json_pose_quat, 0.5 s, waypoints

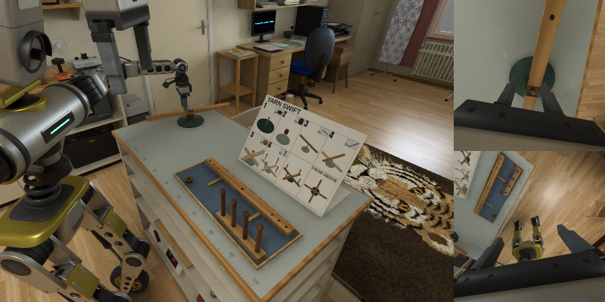R 386 -115 530, 0 0 -100, 0 -100 0, 110. L 253 679 105, 0 0 -100, -43 90 0, 46. Base. Camera 574 -520 661, -7 82 -57, 100 8 0
{"right": {"position": [0.386, -0.115, 0.530], "rotation": [0.000, 1.000, 0.000, 0.000], "gripper": 0.110}, "left": {"position": [0.253, 0.679, 0.105], "rotation": [0.000, -0.219, 0.976, 0.001], "gripper": 0.046}, "base": [0.000, 0.000, 0.000]}

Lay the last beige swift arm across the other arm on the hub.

{"left": {"position": [0.349, 0.518, 0.101], "rotation": [0.000, -0.012, 1.000, -0.001]}}
